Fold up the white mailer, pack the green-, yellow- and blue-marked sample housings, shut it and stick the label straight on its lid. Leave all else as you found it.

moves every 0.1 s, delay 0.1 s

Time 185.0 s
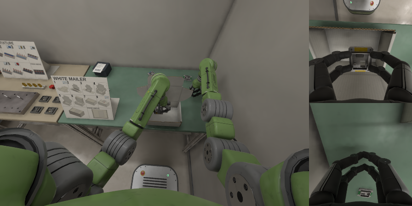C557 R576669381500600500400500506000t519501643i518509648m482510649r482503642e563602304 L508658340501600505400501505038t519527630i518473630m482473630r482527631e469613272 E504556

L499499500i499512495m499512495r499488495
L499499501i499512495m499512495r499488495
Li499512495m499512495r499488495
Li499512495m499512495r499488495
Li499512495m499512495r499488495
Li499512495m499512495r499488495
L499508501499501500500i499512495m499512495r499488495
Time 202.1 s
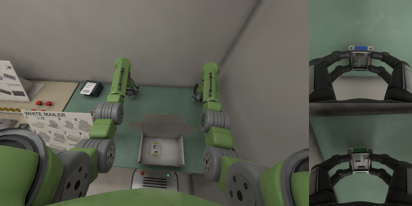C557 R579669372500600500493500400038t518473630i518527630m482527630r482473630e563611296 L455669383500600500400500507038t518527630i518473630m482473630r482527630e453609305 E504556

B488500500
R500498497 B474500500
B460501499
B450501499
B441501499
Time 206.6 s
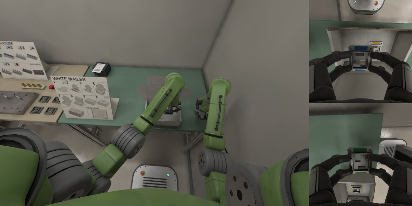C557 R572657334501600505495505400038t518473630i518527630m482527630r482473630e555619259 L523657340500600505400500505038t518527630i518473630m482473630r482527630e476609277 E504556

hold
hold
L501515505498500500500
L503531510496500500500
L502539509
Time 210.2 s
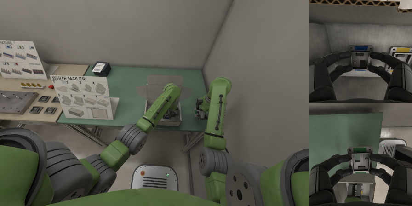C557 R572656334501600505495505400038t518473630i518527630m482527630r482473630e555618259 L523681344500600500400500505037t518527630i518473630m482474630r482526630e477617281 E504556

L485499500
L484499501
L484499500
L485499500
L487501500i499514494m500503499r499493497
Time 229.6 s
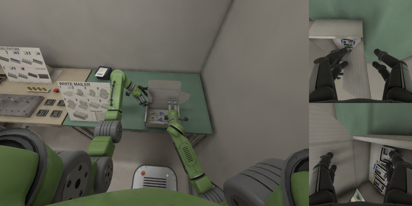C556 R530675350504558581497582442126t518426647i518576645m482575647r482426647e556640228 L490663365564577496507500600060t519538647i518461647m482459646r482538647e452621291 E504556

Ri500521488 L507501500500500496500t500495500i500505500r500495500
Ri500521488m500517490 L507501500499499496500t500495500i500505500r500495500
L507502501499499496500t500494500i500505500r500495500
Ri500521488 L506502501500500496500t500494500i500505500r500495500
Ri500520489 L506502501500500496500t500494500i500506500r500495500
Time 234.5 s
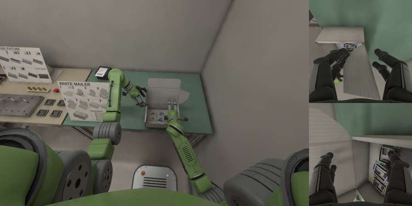C556 R530675350505559581497581441126t518426647i518574647m482574647r482426647e556640228 L481661362550587498506499600066t519541647i518459647m482458647r482541646e452620288 E504556

Ri500516491 L470492466503499524500m500501500
R504512500 L478493463504499520500
R504502500 L490495471506500514500m500499500
R503489498i500517491 L499497480507500510500m500499500
R502476494 L502498482507500508500
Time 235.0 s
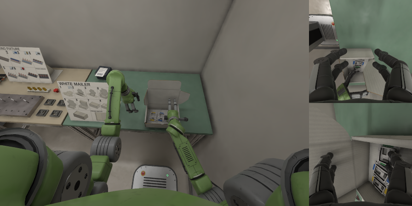C557 R531674349505559581497581442126t518426647i518580644m482579644r482426647e557639227 L468658346518598508505491600066t519541647i518459647m482460647r482541646e454624269 E504556

R500463487i500498501m500499501 L502497480507499507500
R499457478501500500500i500488507m500490505 L501497478507499507500
R498458469496500500500i500486508m500489506 L502497478508499507500
R498464463490500501500i500490505m500492504 L502498479508500507500
R498476469490499501500m500496502 L502499485506500505500
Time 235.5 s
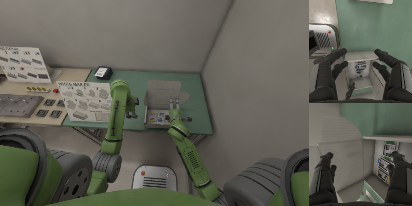C557 R530656338505561579496580440126t518425647i518578645m482577645r482426647e560634221 L469656337505597522505478597066t519541647i518459647m482460647r482541646e454629253 E504556

R499489485494499500500 L501500493
hold
hold
R499500500
hold
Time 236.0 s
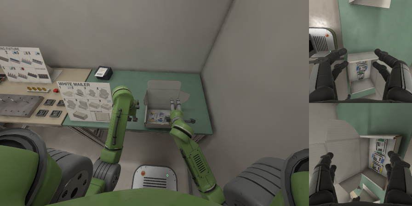C557 R530652332504566575497575434126t518426647i518574646m482575647r482426647e561632220 L469656334502597525506474597066t519541647i518459647m482460647r482541646e454630250 E504556

R500500498
hold
hold
L499499498
hold
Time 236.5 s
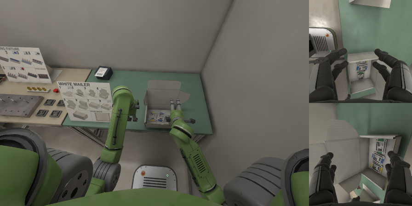C557 R530652332504566575497575434126t518426647i518574646m482575647r482426647e561632220 L469656334502597525506475597066t519541647i518459647m482460647r482541646e454630251 E504556

hold
hold
R512502499491500501500t500505500i500495500m500495500r500505500 L507498489507499500500t499504500i500495500m500495500r500505501
R524505499482500501500t500510500i500490500m500489500r500510500 L515497480515499499500t499510500i500490500m500489500r500510501
R530505498479500501500t500511500i500488500m500489500r500512500 L519497477519499499500t500515500i500485500m500485500r500515500
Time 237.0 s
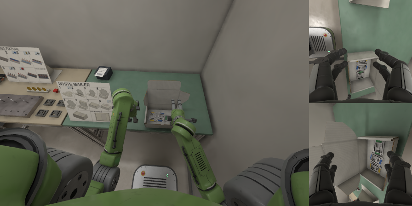C557 R535653332504575566496566425121t518431647i518569647m482569647r482431647e557631222 L472655330502594535505465594075t518546647i518455647m482455647r482545647e452632242 E504556

R530506498478499501500t500509500i500489500m500489500r500511500 L521497481519499499500t500517500i500483500m500483500r500517500
R531506501478499502500t500507500i500489500m500489500r500511500 L524497488517500499500t500517500i500482500m500482500r500518500
R532506506478499502500t500505500i500489500m500489500r500511500 L527498496516500499500t500518499i500482499m500482499r500518499
R532506512479499503500t500505500i500489500m500489500r500511500 L528499502514500499500t500509500m500487499
R531506516480499504500t500506499i500489500m500489500r500511500 L529499504514500499500t500506500
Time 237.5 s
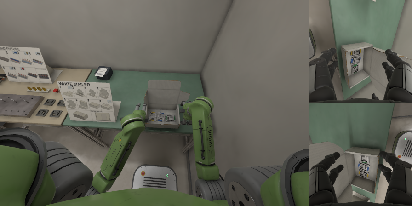C557 R551657333499594533496533406092t518443647i518551647m482551647r482449647e551626242 L485653327502579562503438579126t518572647i518428646m482428646r482572646e442636232 E504556

R531505518480499505500t500508499i500490500m500490500r500510500 L530499504514500499500t500503500i500498500r500502500
R528503516482500506500t500508500i500495500m500496500r500504500 L529501506513501499500t500501499
R518501509489500504500t500509500i500496500m500496500r500504500 L520506518512501499500
Rt500498500i500498500m500498500r500502500 L510512531511500499500t500499500
R500500498t500501500i500491499m500491499r500509499 L503517536509500500500
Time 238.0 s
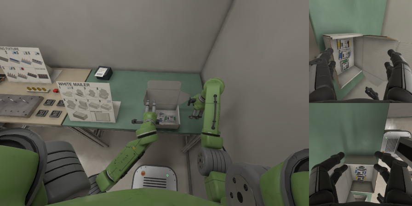C557 R562659339491599509495509400071t518454647i518542647m482542647r482458647e554618260 L496655335503563577503423563126t518574646i518426646m482426646r482574646e442639235 E504556

Ri500499500m500499500r500501500 L501522533507500500500
Rt500505500m500501500 L500528527505500499500
Rt500505500 L499532520
Rt500501500i500499500m500499500r500501500 L499528513
Rt500505500i500491499m500491499r500509499 L499521506
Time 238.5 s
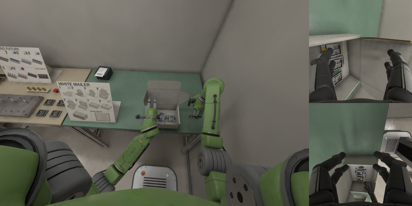C557 R562659339492599509495509401067t518457647i518540647m482540647r482460647e555618260 L497669348503557582502418557126t518574647i518426646m482426646r482574646e446642238 E504556

Rt500502500i500501500m500501500r500499500 L498518501
Rm500503500 L499517500
L499517500
L499515500
L498513499
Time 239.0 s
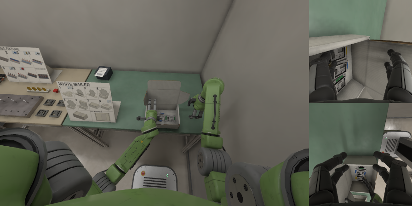C557 R562659339492599510495509401065t518459647i518540647m482540647r482459647e555619261 L497676350504557582502418557126t518574647i518428647m482431648r482574646e447643239 E504556

Lm500493498
Li500495498m500490497
Li500493498m500488496
L498509502501500501500i500492497m500486495
Li500491497m500484494
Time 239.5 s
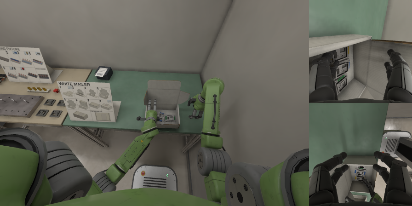C556 R562659339492599510495509401065t518459647i518541647m482541647r482459647e555619261 L497677350504559581502419559126t518574647i518431648m482434649r482574646e447643239 E504556

R500501502 Li500490497m500483494
R499501503 Li500490496m500481493
Li500489496m500480492
Lm500480491
Li500495498m500478490
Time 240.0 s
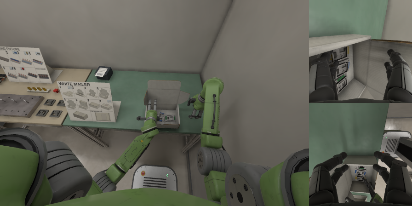C556 R561659340492599510495509401065t518459647i518541647m482541647r482459647e555619262 L497676350504559581502419558126t518574647i518423646m482433649r482574646e447643239 E504556

Li500499499m500477489
R504502511499500501500 Lm500476489
R512505532496499503500 Li500501500m500475488
R518507550494499505500 Lm500473487
R518506558495499505500 Li500502500m500472486
R514504559497500504500 Li500502501m500471485
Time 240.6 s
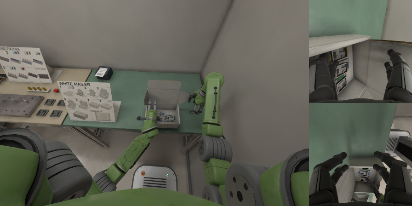C556 R566661353487599503496502400065t518459647i518541647m482541647r482459647e560613282 L497676350504558581502419558126t518574647i518423645m482433649r482574646e447643239 E504556

R509500559499500502500 Li500502501m500470485
R500498554501500502500 Lm500470484
R488497544502500504500 Li500502501m500469484
R482498522502501507500 Lm500469482
R483500492502501510500 Lm500468480
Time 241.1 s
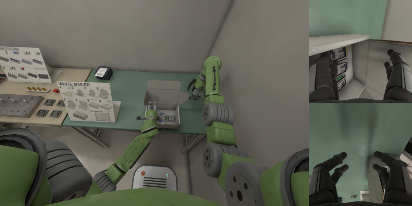C557 R566661379479598499497499400065t518459647i518541647m482541647r482459647e564601304 L497676350504558581502419558126t518574647i518425646m482431650r482574646e447643239 E504556

R486503468502501511500 Lm500468479
R485502458502500512500 Lm500467478
R480502461501500513500 Lm500467477
R472504471500500514500 Lt500501500m500467478
R465506484499500516500m500504500 Lm500469479
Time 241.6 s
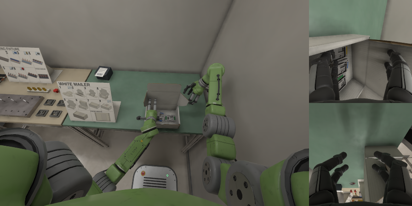C556 R556661364460592503496501400065t518459647i518541647m482538647r482459647e563611287 L497676350504558582502418558126t518573647i518426647m482431650r482573647e447643239 E504556

R461507495500499521500 Lm500472480r500501500
R467506502500499520500m500505500 Lt500502499m500474481
R482503503500500512500m500504500 Lm500476483
hold
Li500499500m500475488
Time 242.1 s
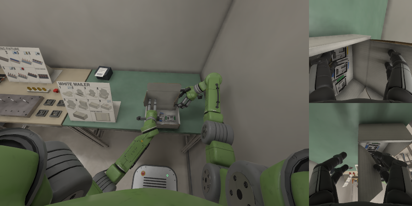C557 R541663361437578502496500400065t518459647i518541647m482543646r482459647e562613285 L497676350504558581502419558126t518575646i518427647m482430644r482574647e447643239 E504556

Lt500499500m500475489
Lm500474489
Rt500503500i500497500r500503500 Li500498499
R497501501500500502500t500505500i500495500r500505500 Lm500473489
R494501501500500503500t500505500
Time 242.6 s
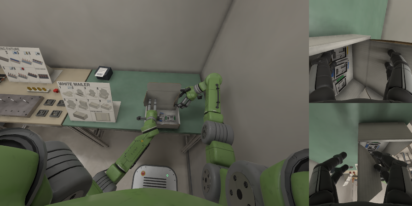C557 R541663361437578503496500400063t518461647i518540647m482543646r482460647e562613286 L497676350504558581502419558126t518574646i518427647m482429645r482574647e447643239 E504556

R493501501500501504500t500505500i500495500r500505500 Lm500473488
R494501501500501504500t500505500i500495500r500505500
R494501502500500504500t500505500i500495500r500505500 Li500501500
R494501503500500504500t500506500i500495500r500505500
R494501503500500504500t500506500i500495500r500505500
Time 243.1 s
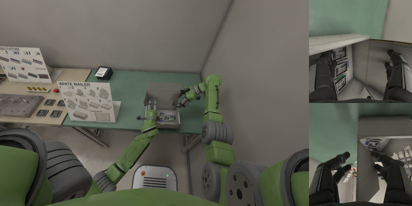C556 R538663362432573503496500400047t518469647i518532647m482543646r482468647e563614287 L497676350504558581502419558126t518574646i518426646m482429648r482574647e447643239 E504556

R494501502500500504500t500506500i500495500r500506500 Lm500472485
R494501501500500504500t500506500i500494500r500506500 L497513500
R494502500500501504500t500506500i500495500r500506500 Lm500471483
R494501501500501504500t500506500i500495500r500506500
R494501501500500504500t500506500i500495500r500506500
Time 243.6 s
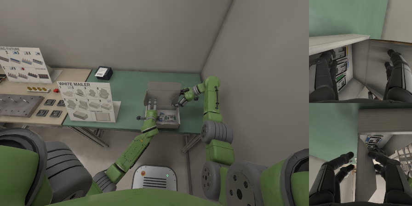C556 R535664362427568503496500400030t518479647i518525647m482544646r482476647e563615287 L497676350505559581502419559126t518574646i518427646m482429649r482574647e447643239 E504556

Rt500506500i500499500r500506500 Lm500470481
Rt500506500r500506500 Lm500470480
Rt500506500i500501500r500506500 Lm500470479
Rt500501500r500506500 Lm500470478
Rt500499499r500506499 Lm500472480
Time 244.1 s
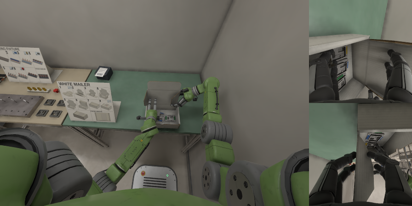C556 R534663362425566503496500400022t518486647i518525647m482543646r482484647e563615287 L497675350505558581502419558126t518574646i518427646m482428649r482574647e447643239 E504556

Rt500503499i500497499m500498500r500502499 Lm500475481
Rt500514494i500482494m500481498r500517492 Lm500477483
Rt500523489i500468487m500466493r500530484
Rt500526485i500462480m500461488r500535478 Lm500475488
Rt500521488i500472485m500474491r500528482 Lm500474489
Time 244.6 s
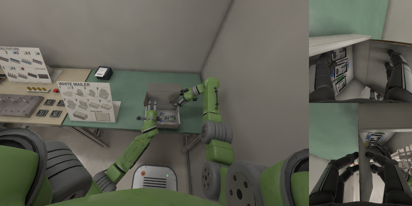C557 R533664362425566503496500400001t518496643i518513643m482520643r482496643e562615286 L498676349505558581502419558126t518574646i518426646m482429643r482574647e446643238 E504556

Rt500521489i500471485r500527483 Lm500474489
Rm500485494 Li500500501m500473489
Rm500484494
Rm500483493 Li500500501m500473488
Lm500472486r500503498
